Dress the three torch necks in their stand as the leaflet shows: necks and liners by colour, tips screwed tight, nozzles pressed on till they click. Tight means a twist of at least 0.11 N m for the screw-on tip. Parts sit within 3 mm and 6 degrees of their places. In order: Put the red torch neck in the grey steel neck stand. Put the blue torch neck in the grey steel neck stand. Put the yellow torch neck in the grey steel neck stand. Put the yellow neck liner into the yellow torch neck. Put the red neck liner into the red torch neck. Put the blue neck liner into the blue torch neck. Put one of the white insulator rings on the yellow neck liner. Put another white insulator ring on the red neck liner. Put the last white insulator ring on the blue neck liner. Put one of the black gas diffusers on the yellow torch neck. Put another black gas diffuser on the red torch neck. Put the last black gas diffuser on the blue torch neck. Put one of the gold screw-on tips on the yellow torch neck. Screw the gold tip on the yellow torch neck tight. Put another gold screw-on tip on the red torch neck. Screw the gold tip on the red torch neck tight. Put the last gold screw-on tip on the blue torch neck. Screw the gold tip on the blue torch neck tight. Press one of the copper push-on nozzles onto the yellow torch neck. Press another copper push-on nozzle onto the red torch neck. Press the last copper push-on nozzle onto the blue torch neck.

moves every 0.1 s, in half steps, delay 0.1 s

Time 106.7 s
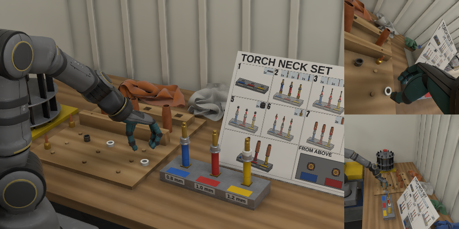C526 R475677577500600500594500534032t513517605i518561605m503562605e421587508

R501538502
R501554502
R501556502500502500500
R500550500
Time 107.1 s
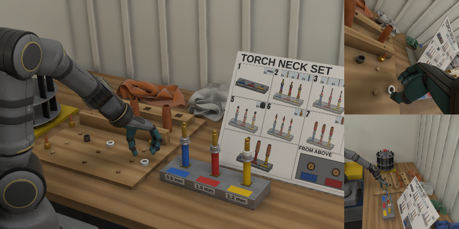C526 R475684577500600500594500534032t513517605i518561605m503562605e427588510

R500540500
R500526500
hold
hold
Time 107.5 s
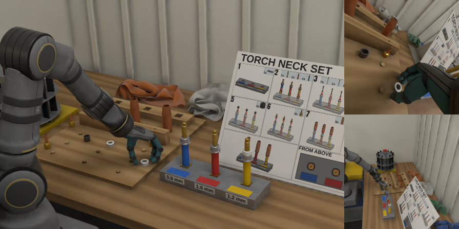C526 R475689577500600500594500534032t513517605i518561605m503562605e431589512

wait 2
Rt500503500i500498500m500497500
Rt500505500i500495500m500495500
Rm500495500
Rt500505500i500495500m500495500
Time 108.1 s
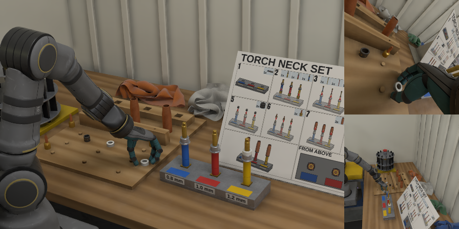C526 R475689577500600500594500534026t513519605i518557605m503558605e431589512

Rt500506500i500495500m500495500
Ri500495500m500495500
Rt500506500i500495500m500495500
Rt500507499i500495500m500495500
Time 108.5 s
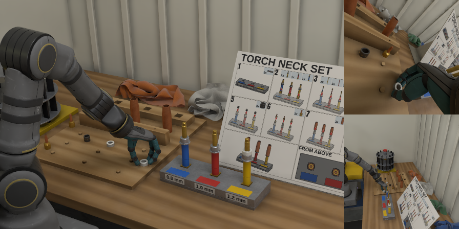C526 R475689577500600500594500534018t513521605i518552605m503552606e431589512

Rt500503499i500495500m500494500
R502500499t500507498i499498499m500499499
R501486498t501511497i499497498m500499498
R504470491
R510448470i500495499m500497499
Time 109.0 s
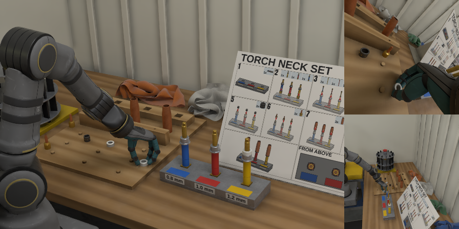C526 R475688577500600500594500534016t513523605i518551605m503551605e430588511

R520434445
R534424422
R550416411
R565412411
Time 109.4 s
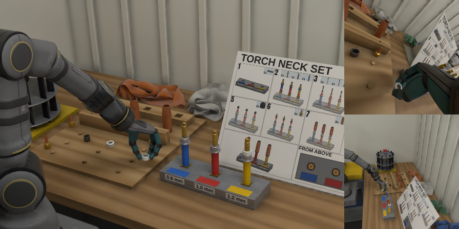C526 R477680571500600500594500534015t513524604i518551606m503551606e419587507

R576408416
R590410427
R601412439t500508498
R612416456
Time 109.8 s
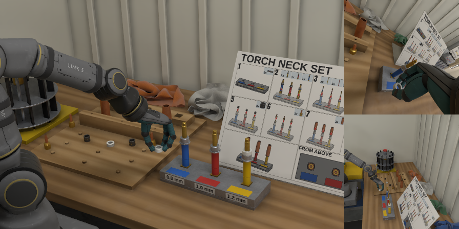C526 R490665556500600500594500533015t513524604i518551606m503551606e410587500

R620422475
R623432493
R621446508
R602466517
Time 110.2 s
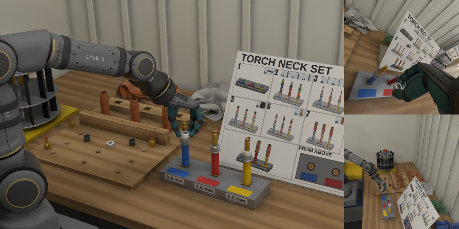C526 R505654553500600500594500534015t513524604i518551606m503551606e417586502

R578486520
R548498516
hold
hold
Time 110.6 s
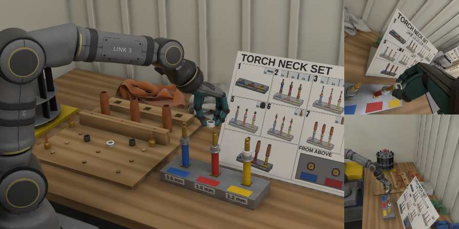C526 R519650555500600500594500534015t513524604i518551606m503551606e429587506

hold
hold
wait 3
Rt500507499i499494498m501495498
hold
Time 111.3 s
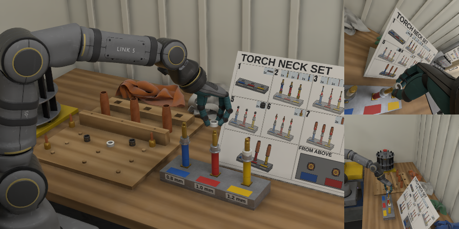C526 R520650555500600500594500534015t513524604i518551606m503551606e429587506

hold
hold
hold
hold
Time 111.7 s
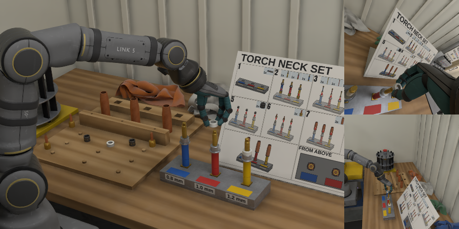C526 R520650555500600500594500534015t512522605i517550605m504551605e429587506

R502502501
R504506501
R504510501t500510498m500497499
R504514501
R502518501
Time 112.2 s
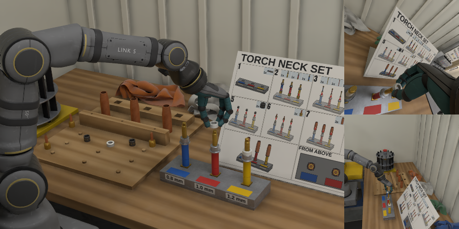C526 R520651555500600500594500534015t512523605i517550605m504551606e430588507

R502522501
R501524502
R500526500
R500530500
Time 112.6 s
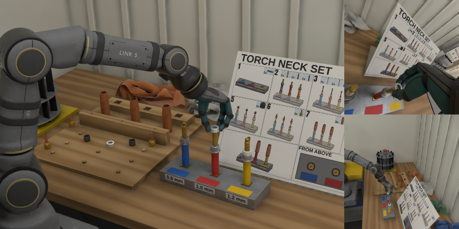C526 R520655556500600500594500534015t512523605i518550605m504551606e430588507

R500534500
R502536499
R502536499
R500532500
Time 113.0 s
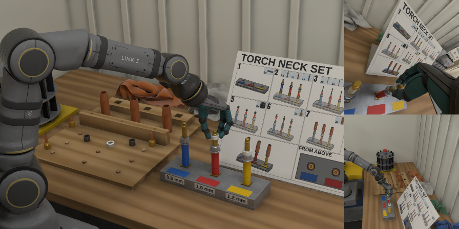C526 R520660556500600500594500534015t512523605i518550605m504551606e432588508

R501524502
R501516502
hold
hold
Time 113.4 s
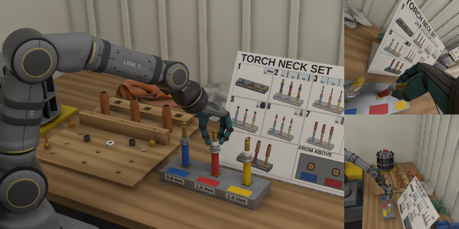C526 R520663556500600500594500534015t512523605i518550605m504551606e433588508

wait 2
Rt501505499i500497499m500498499
Rt500499500i500499500m500499500
R502498499i500501500m500501500
Rt500499500i500502500m500502500
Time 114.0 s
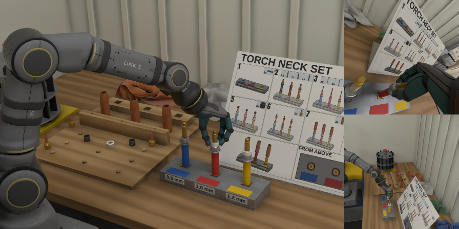C526 R520664556500600500594500534017t512521605i518551606m503551606e433588508

Rt500498500i500503500m500503500
Rt500497500i500503500m500503500
Rt500493500i500509500m500509500
Rt501496499
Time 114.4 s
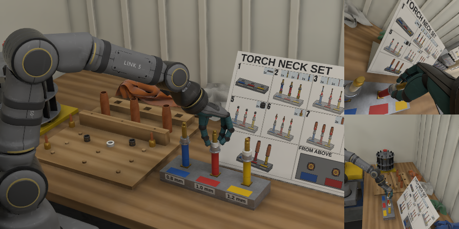C526 R520663556500600500594500534022t512519605i518554606m503554606e433588508

Rt501498499
hold
Rt500501500
Rm500500499
R500490500
R500474500
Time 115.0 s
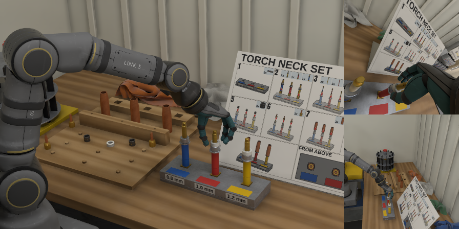C526 R520663556500600500594500534032t513517605i518562606m503562606e433588508

R493448506
R481424514
R457422531
R425444552
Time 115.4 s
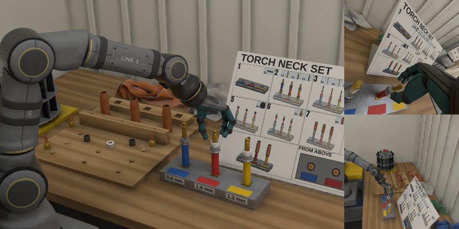C526 R519656557500600500594500534032t513517605i518562606m503562605e429587507

R398476572
R382504585
R377522586
R377532586501502502500
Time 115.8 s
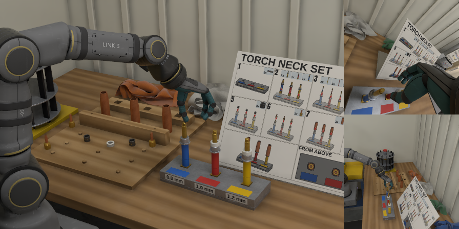C526 R504652567500600500594500534032t513517605i518562606m503562605e422587505

R377540586
R377544586501504502500
R377548586500506500500
R378550584500508500500
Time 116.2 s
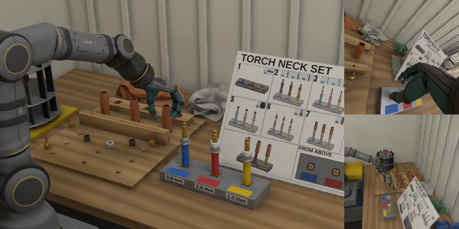C526 R485657580500600500595500532032t513517605i518562606m503562605e421587507

R380552583500508500500
R380556583501508502500
R384558582501506502500
R389562579501506502500e539524574
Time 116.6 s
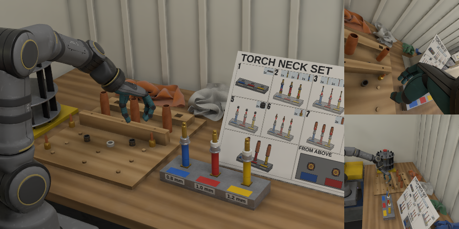C526 R467666593500600500596500528032t513517605i518562606m503562605e425588514

R403562569
R425558552
R451544534502502499500
R474528518
